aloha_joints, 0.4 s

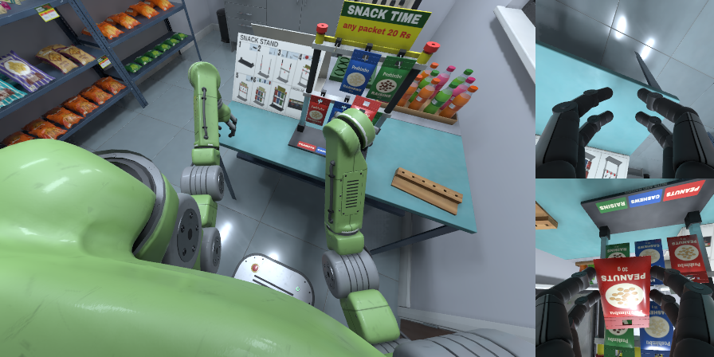R joints -31 -12 72 79 4 -112 -27, 590 -48 235, 81 -14 -57, 18 98 1, 70, tips 19 -45 147, 18 41 146, -18 43 146, -18 -43 147. L joints 26 2 75 44 58 -143 -38, 533 418 91, 16 6 -99, -37 93 0, 32, tips 18 24 147, 18 -24 147, -18 -24 146, -18 24 146. Torso joints 552. Base. Camera 95 29 633, 47 21 -86, 40 -92 0
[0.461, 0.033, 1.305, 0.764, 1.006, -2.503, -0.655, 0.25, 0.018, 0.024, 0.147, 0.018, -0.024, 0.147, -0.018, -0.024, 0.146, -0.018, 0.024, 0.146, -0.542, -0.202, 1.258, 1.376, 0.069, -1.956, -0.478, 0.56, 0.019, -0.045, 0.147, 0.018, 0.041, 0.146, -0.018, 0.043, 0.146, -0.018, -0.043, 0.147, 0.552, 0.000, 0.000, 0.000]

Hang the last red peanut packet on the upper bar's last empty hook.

[0.461, 0.033, 1.305, 0.764, 1.006, -2.502, -0.655, 0.25, 0.018, 0.024, 0.147, 0.018, -0.024, 0.147, -0.018, -0.024, 0.147, -0.018, 0.024, 0.147, -0.658, -0.129, 1.179, 1.360, -0.103, -1.770, -0.534, 0.44, 0.019, -0.040, 0.147, 0.018, 0.033, 0.146, -0.018, 0.035, 0.146, -0.018, -0.035, 0.146, 0.552, 0.000, 0.000, 0.000]
